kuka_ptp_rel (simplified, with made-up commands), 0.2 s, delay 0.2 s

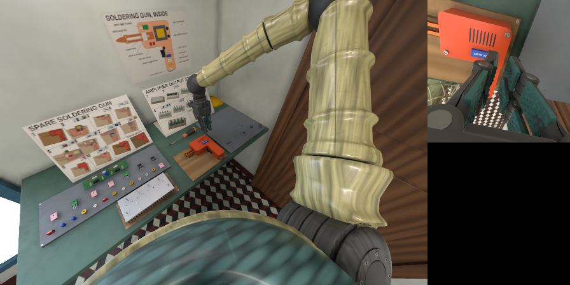R joints 134 34 29 108 -55 -64 -150, 675 -265 939, -18 -8 -98, 20 -98 4, 14. Torso joints 606. Base. Head -27 47. Camera 122 -36 1454, 61 -30 -73, -45 -89 0

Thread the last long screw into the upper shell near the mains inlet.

PTP_REL {A1 0.01, A2 0.83, A3 0.64, A4 0.11, A5 -1.16, A6 -0.19, A7 -4.80}
